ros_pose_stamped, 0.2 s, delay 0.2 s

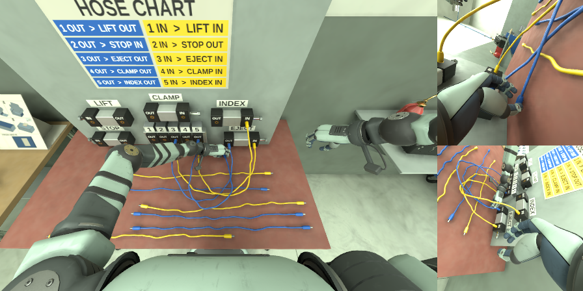R 423 -321 1126, 23 -14 -96, 51 86 0, 22, tips 12 22 104, 20 56 105, 5 57 106, -8 34 55. L 562 -25 846, 28 -34 -90, -5 93 -36, 21, tips 12 -22 104, 20 -56 106, 5 -56 105, -8 -34 55. Base. Head 0 54. Camera 122 0 1546, 58 0 -81, 0 -100 0
right_pose: {position: {x: 0.4231, y: -0.3207, z: 1.1260}, orientation: {x: 0.264, y: 0.955, z: -0.038, w: 0.131}}
right_gripper: {position: 0.0219}
right_thumb: {thumb_x: 0.0122, thumb_y: 0.0221, thumb_z: 0.1044}
right_index: {index_x: 0.0196, index_y: 0.0565, index_z: 0.1049}
right_middle: {middle_x: 0.0055, middle_y: 0.0567, middle_z: 0.1058}
right_ring: {ring_x: -0.0084, ring_y: 0.0337, ring_z: 0.0554}
left_pose: {position: {x: 0.5617, y: -0.0246, z: 0.8461}, orientation: {x: -0.049, y: 0.973, z: -0.179, w: 0.136}}
left_gripper: {position: 0.0210}
left_thumb: {thumb_x: 0.0124, thumb_y: -0.0220, thumb_z: 0.1044}
left_index: {index_x: 0.0201, index_y: -0.0557, index_z: 0.1056}
left_middle: {middle_x: 0.0053, middle_y: -0.0556, middle_z: 0.1052}
left_ring: {ring_x: -0.0082, ring_y: -0.0338, ring_z: 0.0554}
base: {forward: 0.0000, left: 0.0000, turn_left: 0.000}
head: {pan: 0.002, tilt: 0.947}

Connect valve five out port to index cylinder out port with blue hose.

right_pose: {position: {x: 0.4250, y: -0.3219, z: 1.1251}, orientation: {x: 0.264, y: 0.955, z: -0.038, w: 0.130}}
right_gripper: {position: 0.0218}
right_thumb: {thumb_x: 0.0122, thumb_y: 0.0223, thumb_z: 0.1043}
right_ring: {ring_x: -0.0084, ring_y: 0.0340, ring_z: 0.0551}
left_pose: {position: {x: 0.5630, y: -0.0194, z: 0.8471}, orientation: {x: -0.054, y: 0.976, z: -0.164, w: 0.130}}
left_gripper: {position: 0.0194}
left_thumb: {thumb_x: 0.0125, thumb_y: -0.0221, thumb_z: 0.1044}
left_index: {index_x: 0.0202, index_y: -0.0557, index_z: 0.1056}
left_middle: {middle_x: 0.0043, middle_y: -0.0519, middle_z: 0.1044}
left_ring: {ring_x: -0.0082, ring_y: -0.0338, ring_z: 0.0555}
